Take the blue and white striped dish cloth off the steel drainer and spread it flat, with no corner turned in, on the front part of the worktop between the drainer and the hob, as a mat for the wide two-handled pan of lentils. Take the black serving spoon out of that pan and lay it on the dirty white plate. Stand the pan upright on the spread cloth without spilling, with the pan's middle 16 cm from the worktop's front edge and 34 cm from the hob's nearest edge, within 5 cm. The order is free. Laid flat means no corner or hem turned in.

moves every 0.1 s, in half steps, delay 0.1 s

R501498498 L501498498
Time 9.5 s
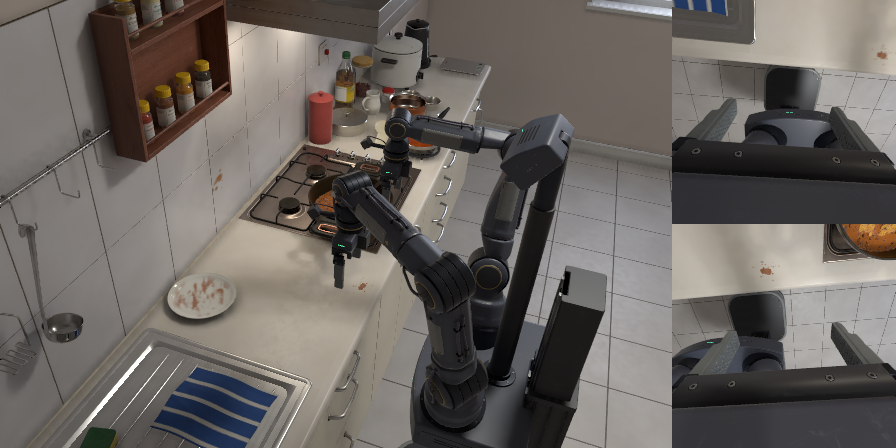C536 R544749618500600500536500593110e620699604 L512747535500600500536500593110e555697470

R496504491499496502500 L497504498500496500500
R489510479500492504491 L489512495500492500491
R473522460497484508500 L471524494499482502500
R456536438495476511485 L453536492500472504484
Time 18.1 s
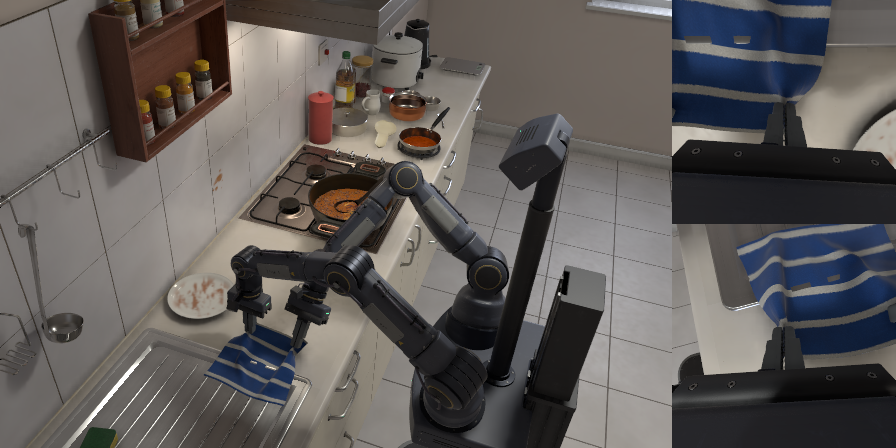C536 R481817542470582451414500552002e551727611 L449818556498600496410500544002e513732519

R563502588 L564502591507500497500
R561502587 L563500588507500497500
R561500587 L563500588
R560500586 L560500586
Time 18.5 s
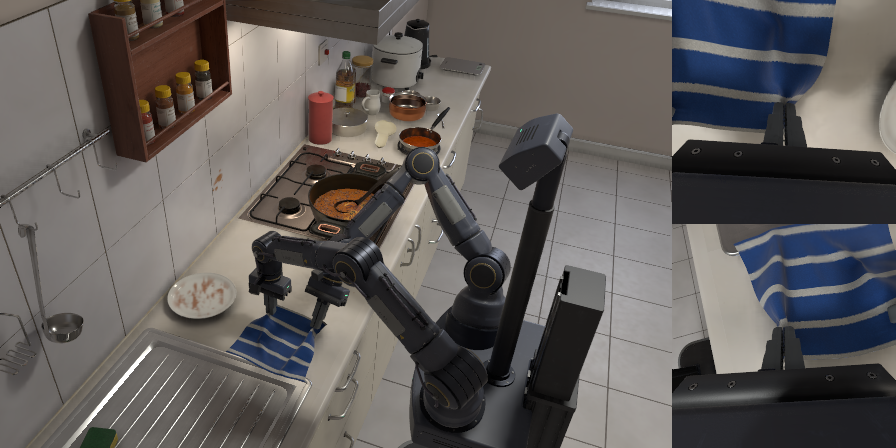C536 R495817562469582451415500553002e569724628 L464819578500600500411500545002e520733530

R557502580 L557502582
R554506576 L553506578
R548512567 L548510567
R541516559 L542514557
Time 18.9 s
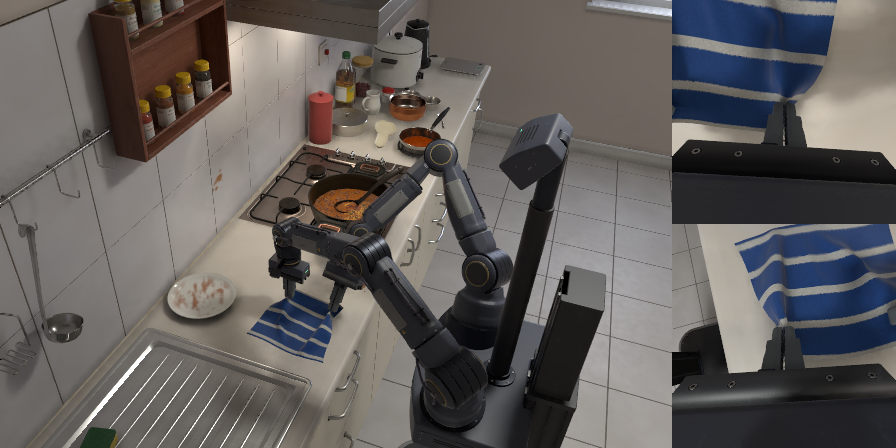C536 R505818577469582451415500553002e580725635 L474819593500600499411500545002e524736537

R530520539 L530520539
R519524523 L519524523502502501500
R507524507 L506524509
R503522502500500500518 L503520502500500500518
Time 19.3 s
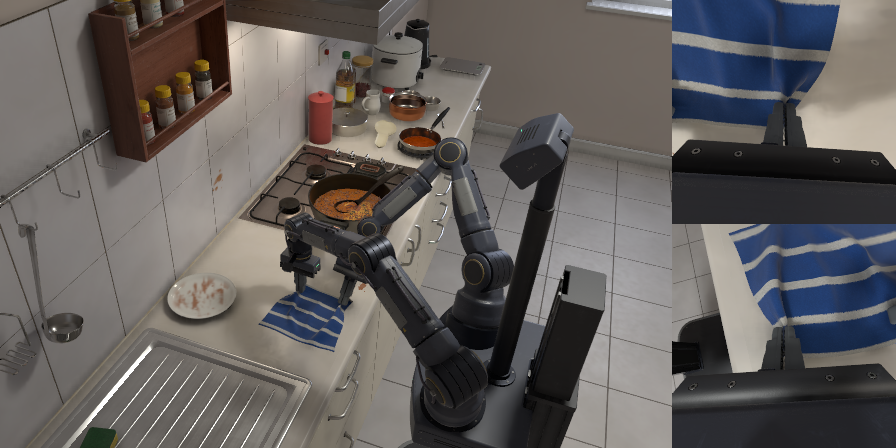C536 R512823587470582451415500553002e586728641 L481824602500600500411500545002e527742543

R506514499 L500512500
R507506497501500498534 L496506500500500500534
R513506494 L490506501
R518506490 L485506502
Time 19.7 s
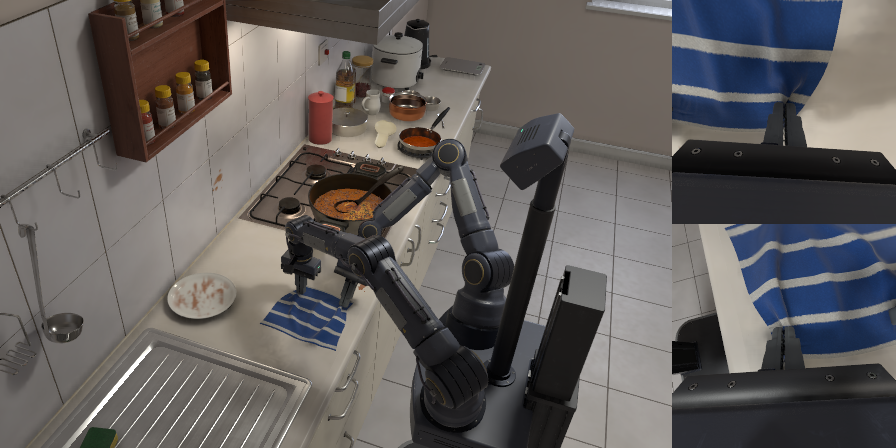C536 R512824587469582451415500552007e586728641 L480825603500600500411500545002e526743544

R523506489 L481504505
R522506488 L482504503
R515506491 L487506502
hold
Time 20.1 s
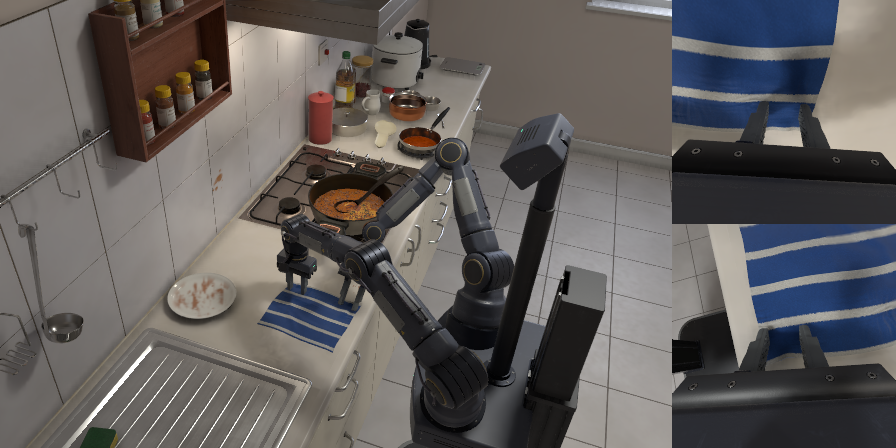C536 R516824586469582451415500553036e588727641 L477826605500600500411500545036e524749545

hold
hold
R508490495 L496492495
R510472499 L494476494
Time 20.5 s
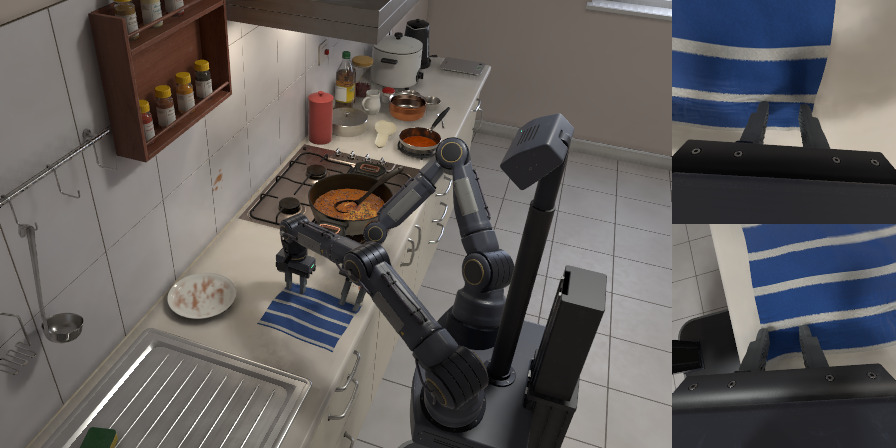C536 R516824585469582451415500553036e588727641 L477825605500600500411500545036e524749545

R508442514 L495452485500508500500
R511418532e563470490 L496434472500516500500
R512410552 L495428455500526500500
R512414564 L495434443500530500500
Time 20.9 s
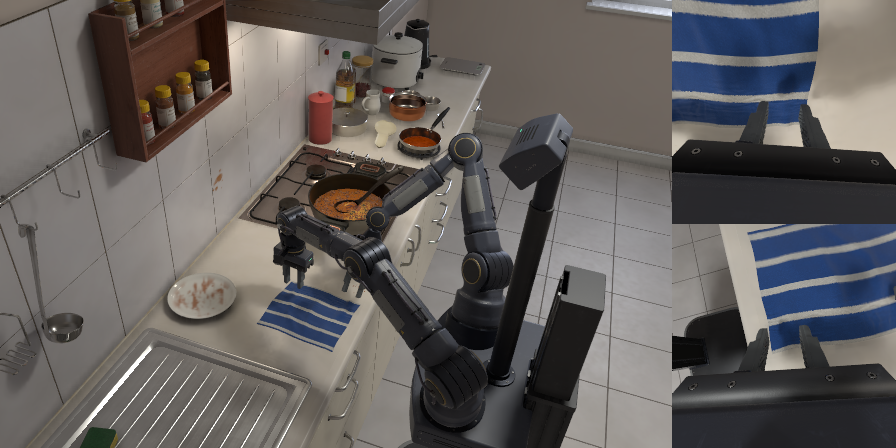C536 R518812590470582451415500553036e596722638 L475816601500600500414500552036e524744543

R511418570 L493438439500534500500
R512420576 L492440436500534500500
R515430582 L496442434500536500500
R516440588500502500500 L502446433500536500500
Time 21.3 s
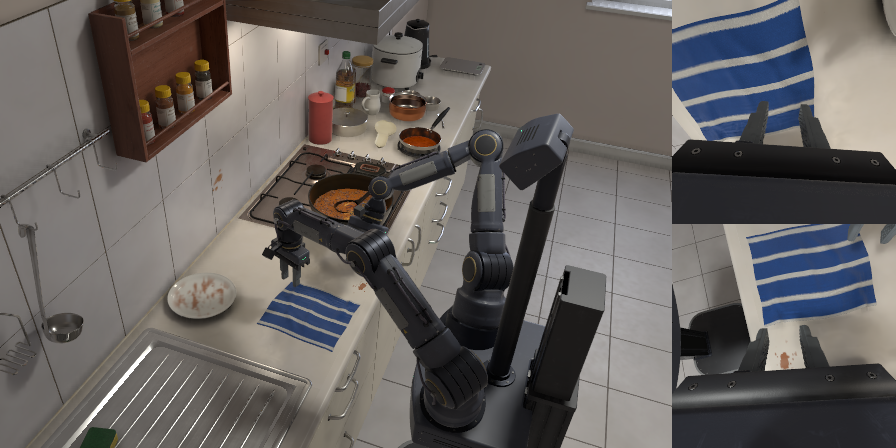C536 R520795606470582451415500552036e609716634 L473803589500600500429500571036e525731533

R517454595504506498500 L504454437500534500500
R516464604509512494500 L506458438500534500500
R518478608510514492500 L509464440500534500500
R518486608510514492500 L511470444498536499500
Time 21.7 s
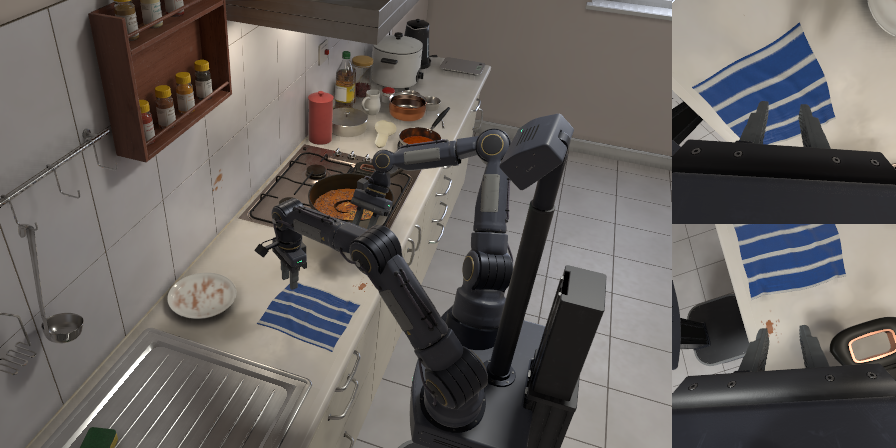C536 R524786629470585457419500558036e614714632 L474793575499600501452499588036e527718519

R520494609510512492500 L513476445498534499500
R517496609510514492500 L516478444500534500500
R518498608510514492500 L517478442500534500500
R520498609510514492500e490530531 L518478441500536500503
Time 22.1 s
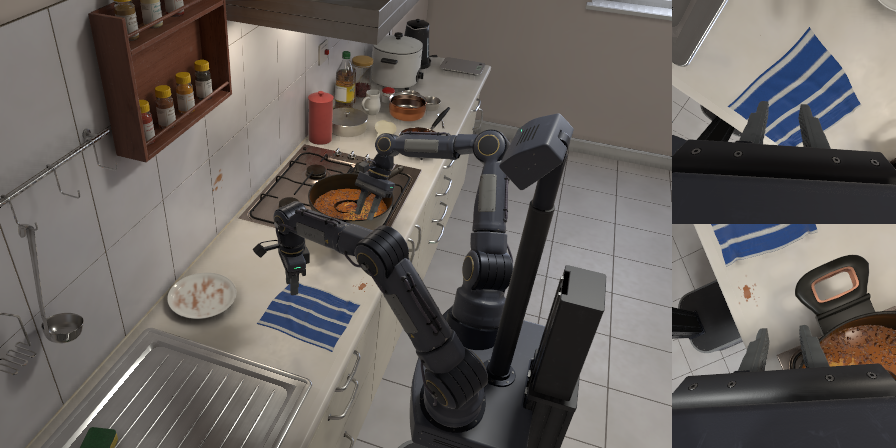C536 R527785649471589464424501565036e613716635 L477789566499600500472500596036e529713511

R518498608509512494500 L518480441498534499500
R519498610509512494500 L518482441498534499500
R518496608510512492500 L519482443500534500500
R519498610510514492500 L519482439500536500500
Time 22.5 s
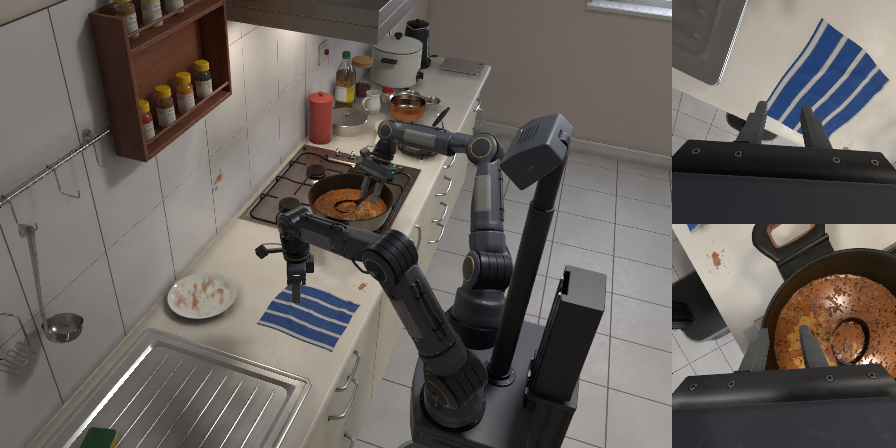C536 R532785675473592472431501572036e609724642 L481785553500600500499500600039e533706498

R519502610510514492500 L519480439501536498500
R520508609509512494500 L520480442501534498500
R517514602507506497500 L518482445500532500500
R516520597 L518484448500530500500
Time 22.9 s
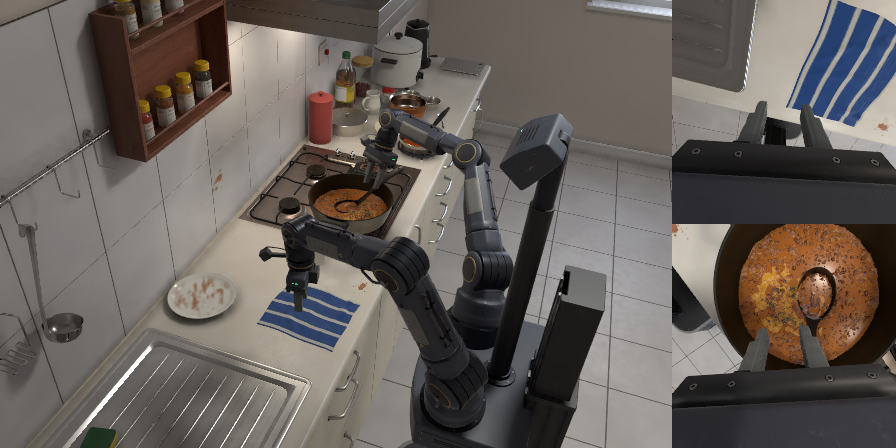C536 R535786697475595479436500577036e600735649 L484781541500600501524500597039e537702487

R511520573 L514488459498524499500
R508516545 L508492472498516499500
R503506518 L504496486
hold
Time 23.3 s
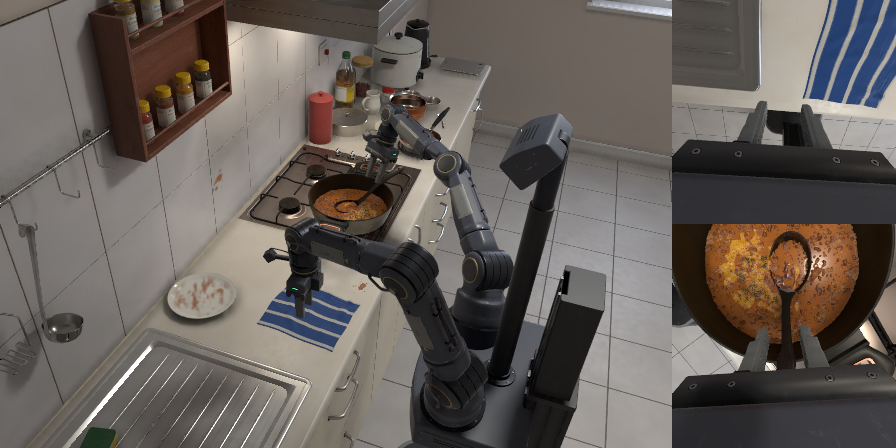C536 R537790709475595479436500577036e591746653 L486780536500600500536500593039e540701482

L502498497
hold
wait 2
R500496496 L500500496
R500496493
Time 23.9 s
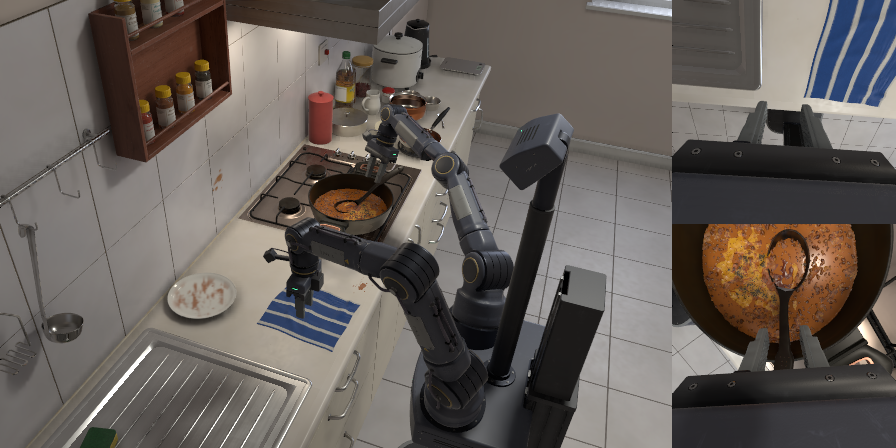C536 R537790709475595480436500577036e591746653 L486780535500600500536500593039e540701482

L500500496
L500500496
hold
hold
R504508498500502500500
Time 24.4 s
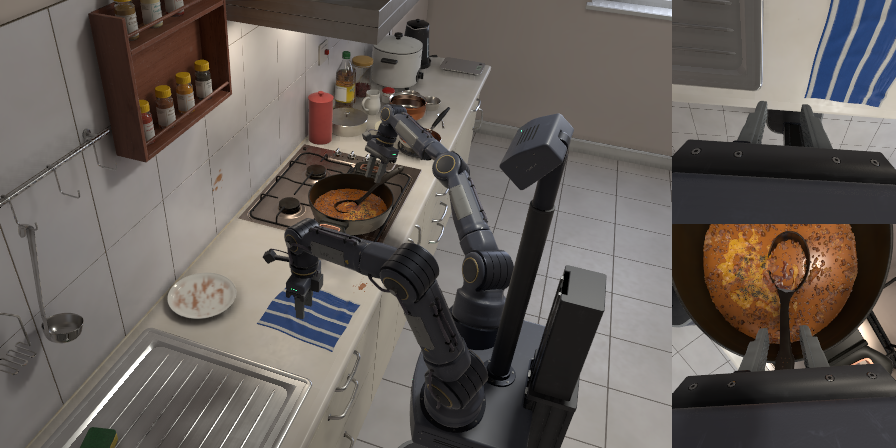C536 R537790708475595480436500577036e591746653 L486780535500600500536500593039e540701482

R506522499500506500500
R504540498500506500500
R499552494500506500500
R495550492
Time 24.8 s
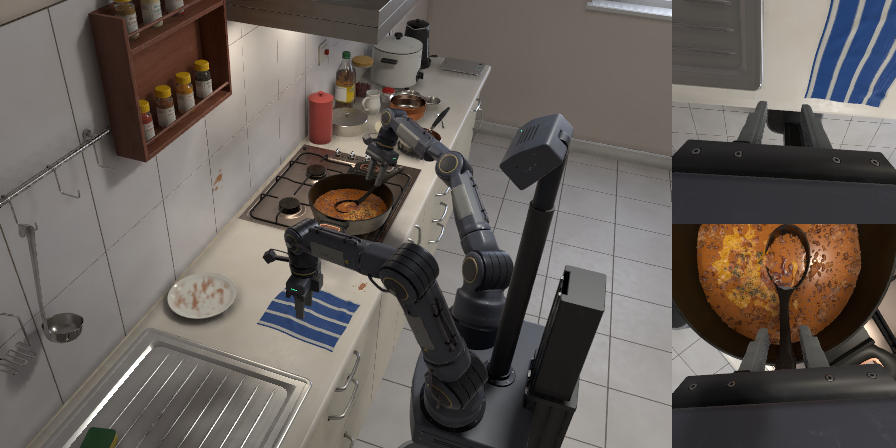C536 R537796708475595480439500579036e595746654 L486780535500600500536500593039e540701482

R492540490
R494528491
R494520491
R499510494
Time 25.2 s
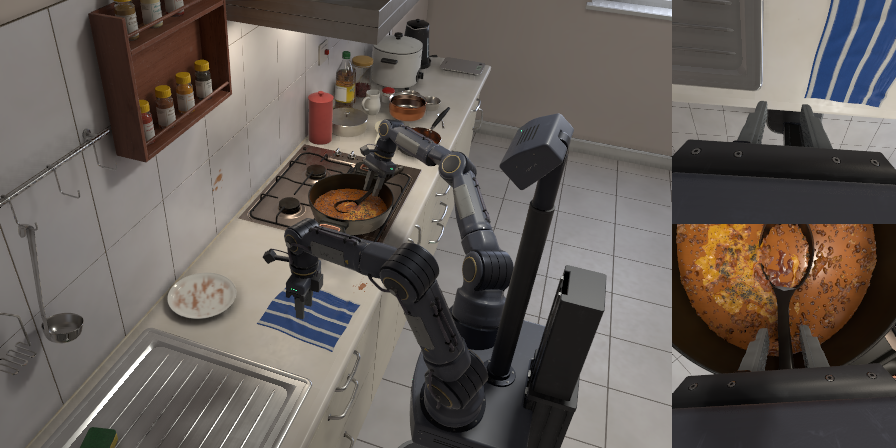C536 R536804707475595481440500580036e597747655 L486780535500600500536500593039e540701482

hold
hold
R499496497500500500464
hold
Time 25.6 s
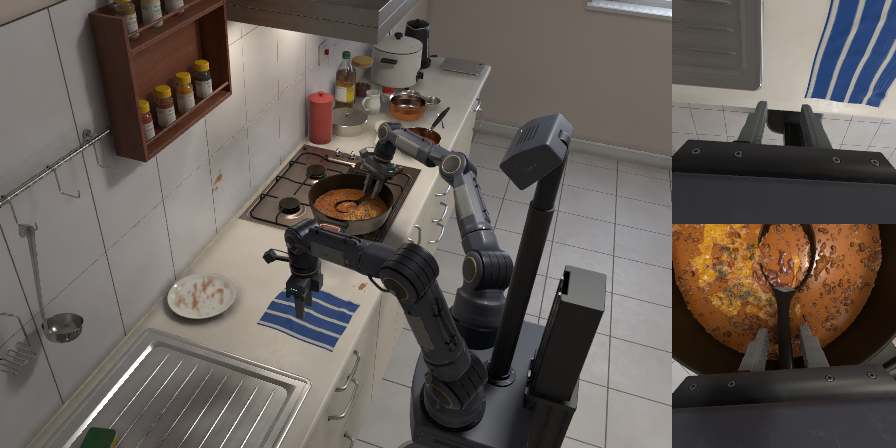C536 R535805707474595481440500580036e597747655 L486780535500600500536500593039e540701482

hold
R502498497
hold
hold
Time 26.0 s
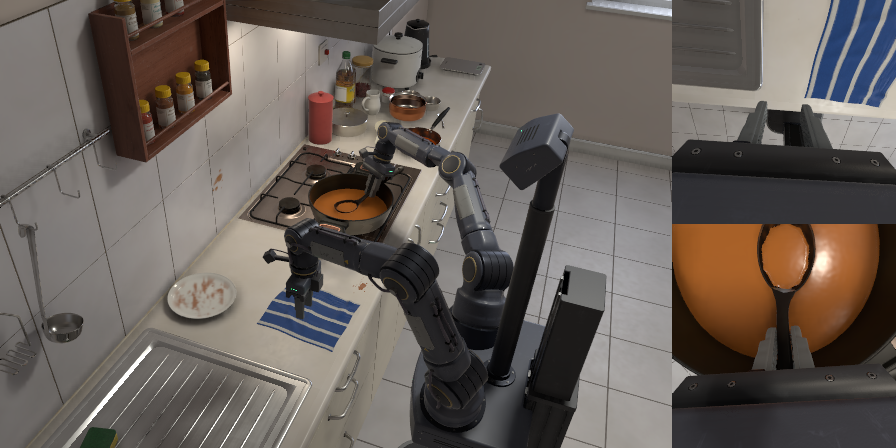C536 R535805707475595481440500580015e596747655 L486780535500600500536500593039e540701482

hold
hold
hold
hold
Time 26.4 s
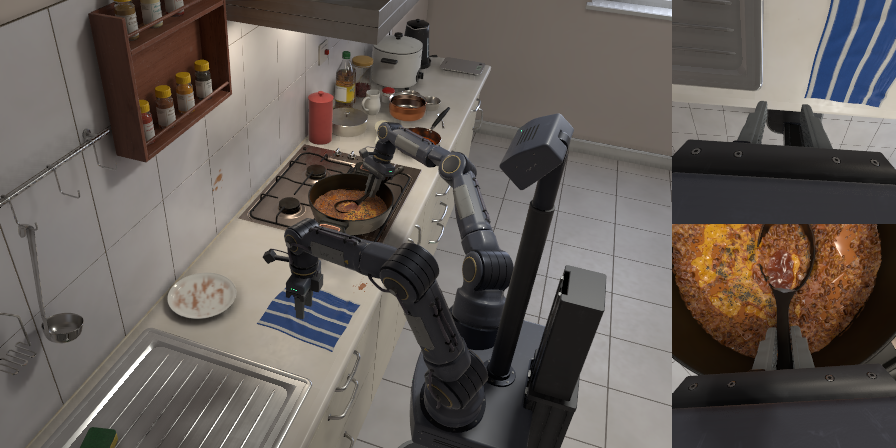C536 R535805707475595481440500580015e596747655 L486780535500600500536500593039e540701482

hold
R501486498505500496500
R503470499509500489500
R502450497514500481500
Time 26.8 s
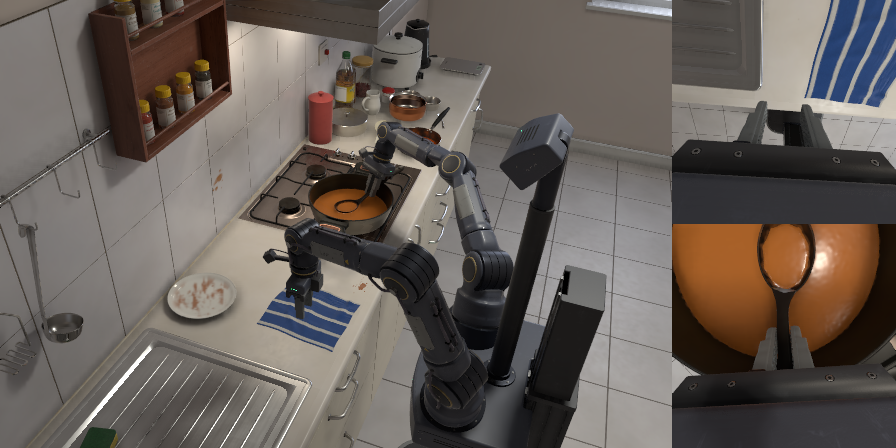C536 R535804707476596482440500580015e596746654 L486780535500600500536500593039e540701482

R504440498519500477500
R504444498522500471500
R504454500523500470500
R503462499523500470500
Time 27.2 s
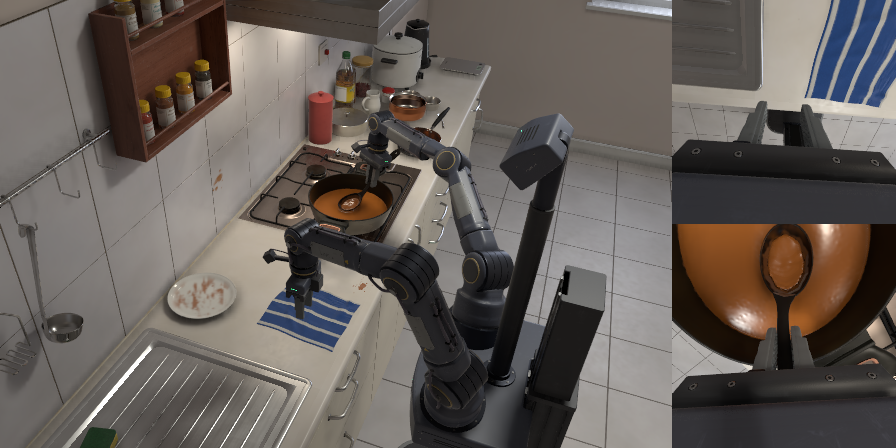C536 R536793707497600497440500580015e588738649 L486780535500600500536500593039e540701482

R504462500523500470500
R506460499524500468500
R506460499524500468500
R504460498523500470500
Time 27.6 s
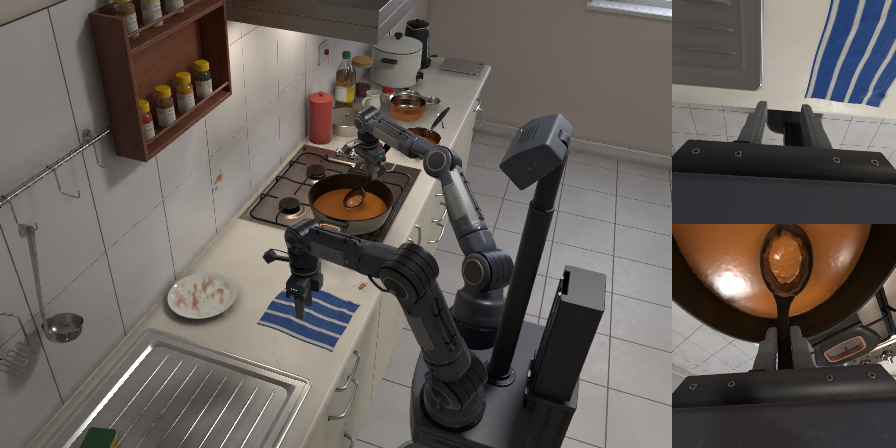C536 R536785708519597514440500580015e581735644 L486780535500600500536500593039e540701482

R504460498523500470500e463500484
R503460499522500471500e463504484
R503462499521500473500
R504468498516500477500
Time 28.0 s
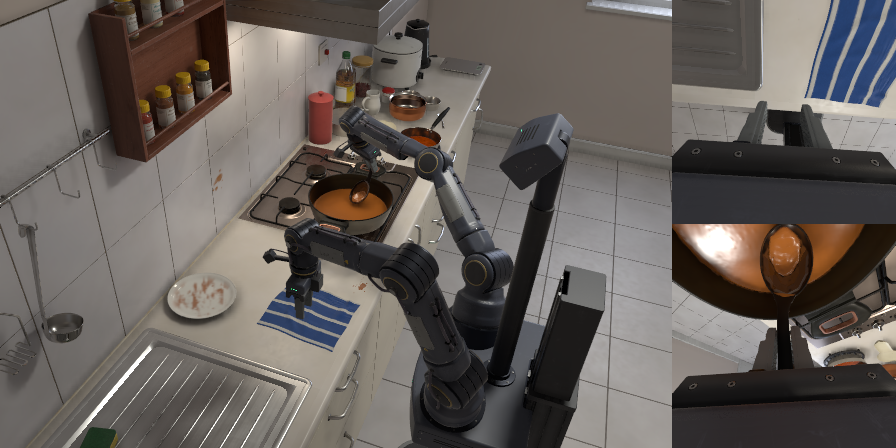C536 R537777708538588529440500580015e573734640 L486780535500600500536500593039e540701482

R502480497511500486500
R502488497
hold
R502496497500500500500
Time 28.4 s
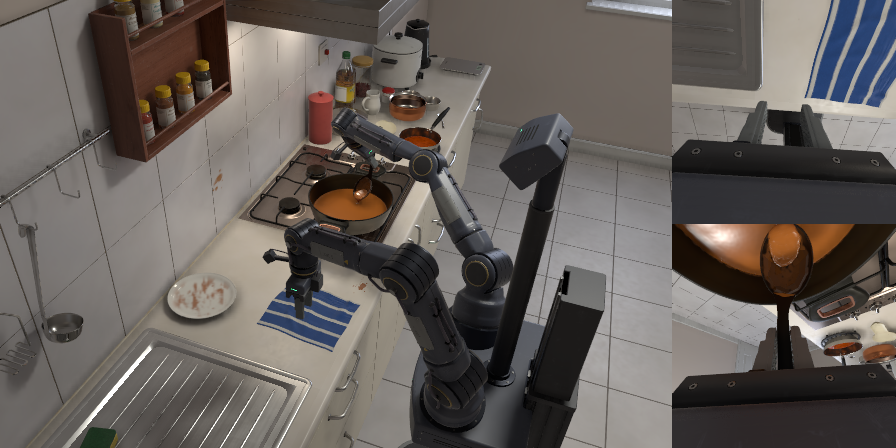C536 R537775708544583533440500580015e571734638 L486780535500600500536500593039e540701482

hold
hold
hold
hold
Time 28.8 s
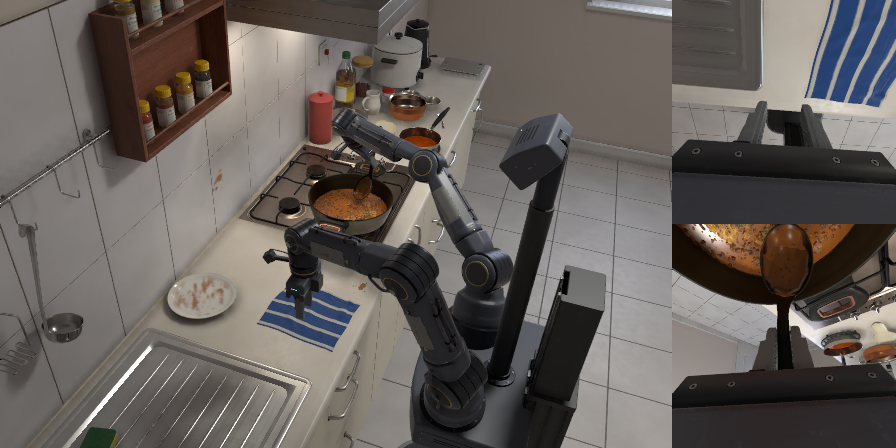C536 R537775708544583533440500580015e571734638 L486780535500600500536500593039e540701482

R504500498
hold
hold
hold
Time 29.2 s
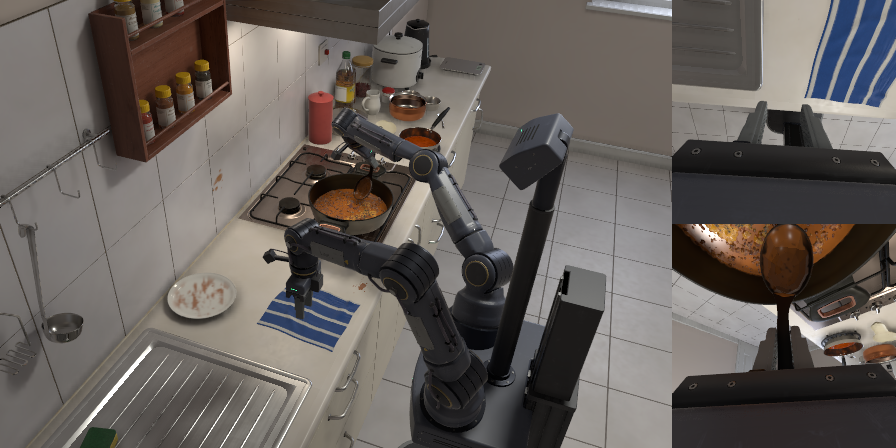C536 R537775708544583533440500580015e571734638 L486780535500600500536500593039e540701482

R499498494497500505500
R494496491492500509500
R488494488487500518500
R482496484481500526500
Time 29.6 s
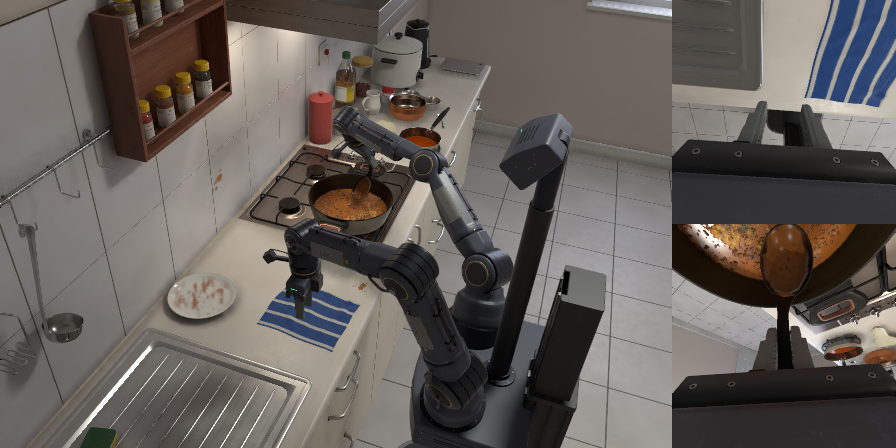C536 R535775707538588529440500580015e572735639 L486780535500600500536500593039e540701482

R478496482478500531500
R477496481476500532500
R476496478476500532500
R476496478477500530500
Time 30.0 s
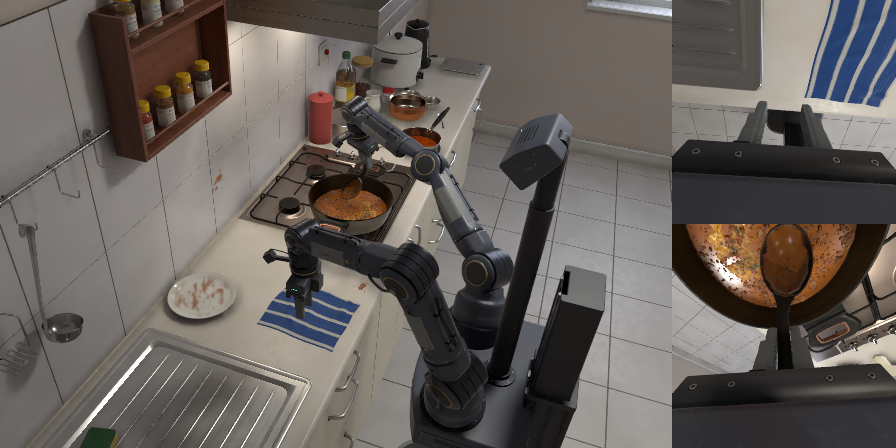C536 R530774704518598513440500580015e573737641 L486780535500600500536500593039e540701482

R475494475476500532500
R474496474477500530500
R468498468480502528500
R456502457483502524500
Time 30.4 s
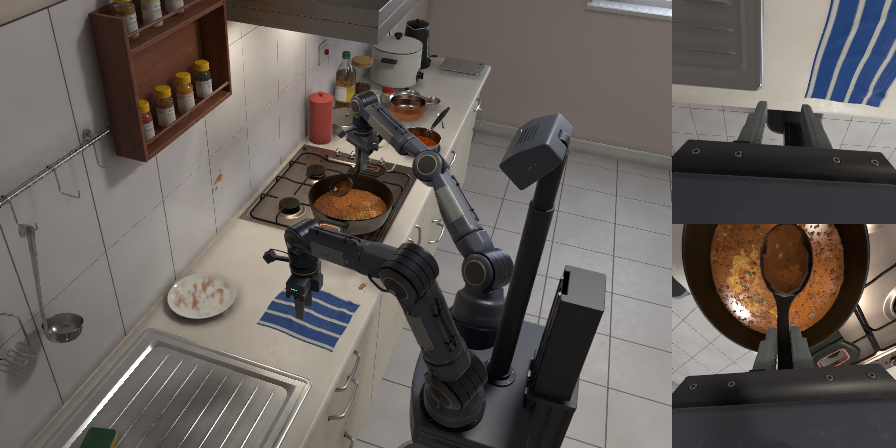C536 R524774699497600497440500580015e575738643 L486780535500600500536500593039e540701482

R440508437488504519500
R428516423493506512500
R423522415495506509500
R424526413495506509500
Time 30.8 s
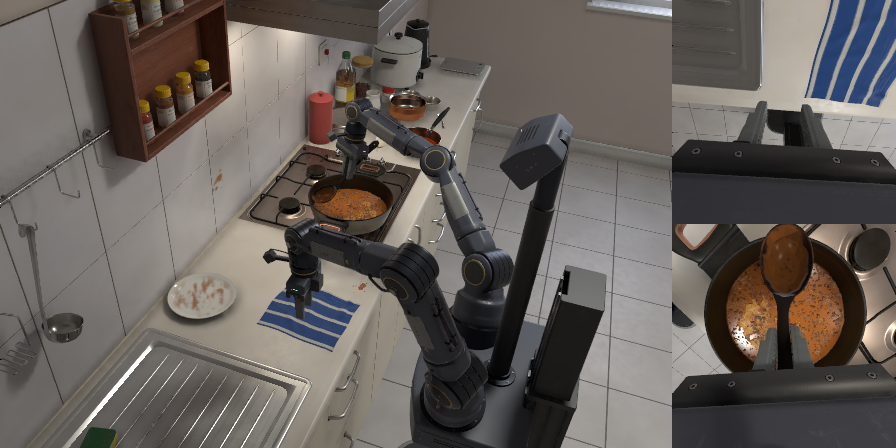C536 R510778685486599491443499582015e579734642 L486780535500600500536500593039e540701482

R424526413495506509500e491496492
R423524415497506508500e482502491
R424526418497506508500
R423526415495506509500
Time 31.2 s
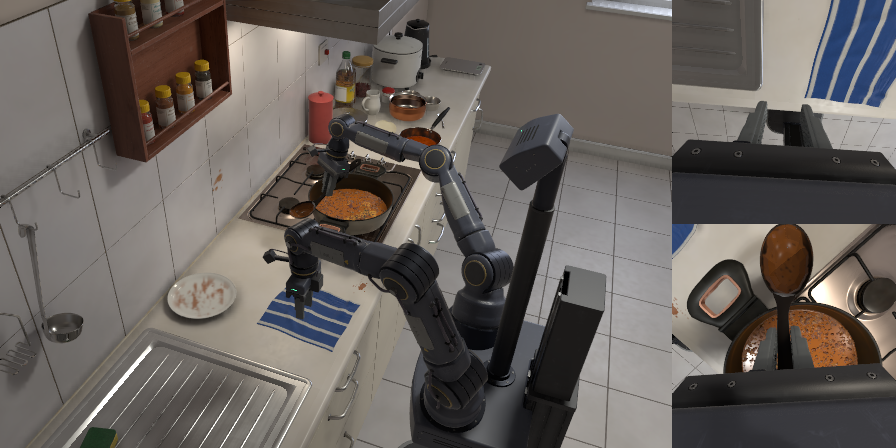C536 R494783668481598490447499585015e576733640 L486780535500600500536500593039e540701482

R423526415495506509500
R426524419495506509500
R423526415495506509500
R423526415495506509500
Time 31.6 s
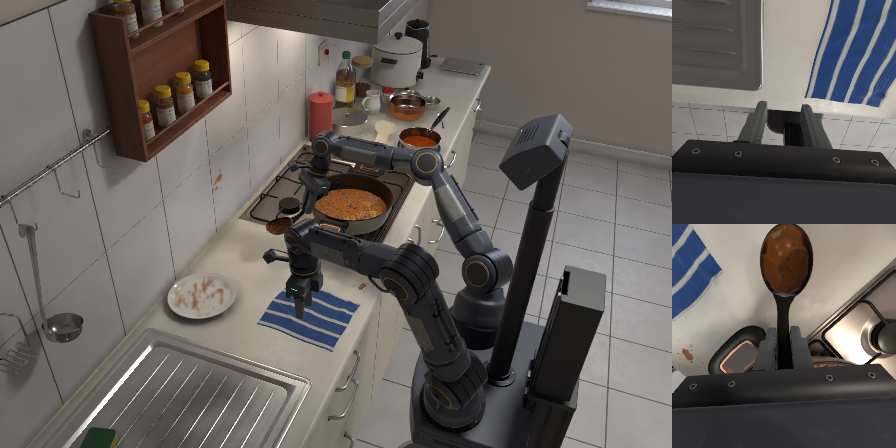C536 R480789653476596487450499587015e570734638 L486780535500600500536500593039e540701482

R423526415497506508500
R426526419497506508500
R424526418496506510500
R423526415495506509500
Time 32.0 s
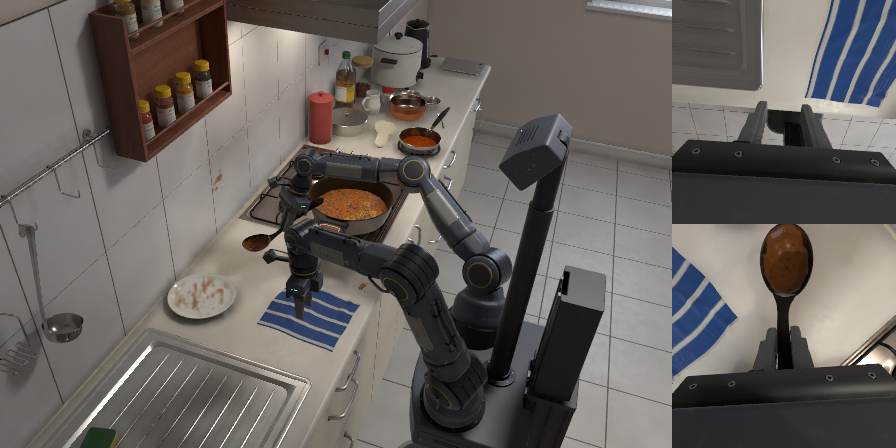C536 R464794637470594486454499589015e560737632 L486780535500600500536500593039e540701482

R423526415495506509500
R424526418496506510500e441538459
R424526418496506510500e440544453
R423526415495506509500
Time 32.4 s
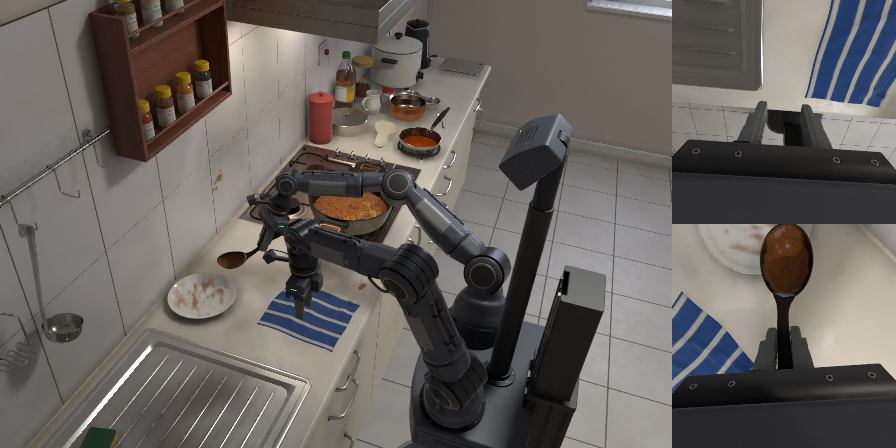C536 R446801618463592484458499591015e546746622 L486780535500600500536500593039e540701482

R423530419495506509500
R422536424494506513500
R427546439491504523500
R432550453488502530500
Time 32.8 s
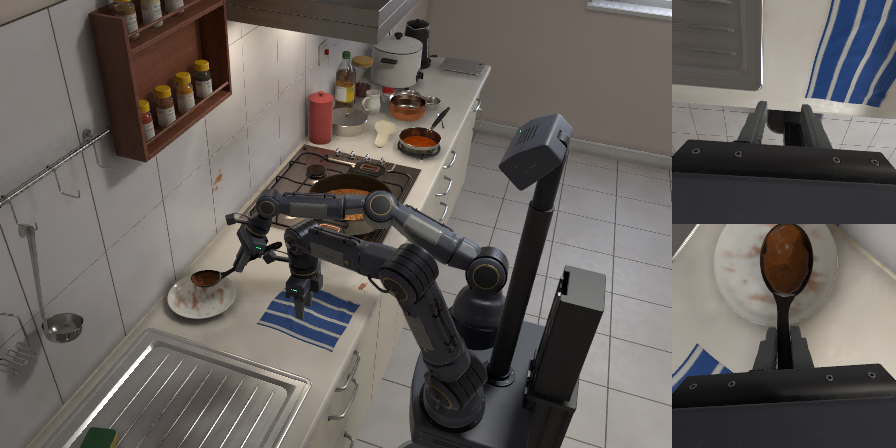C536 R429809602455587481462500592015e535756610 L485780535500600500536500593039e540701482

R445548471487500532500
R455544477488500530500
R473534490492500521500
R487528494 L503498499
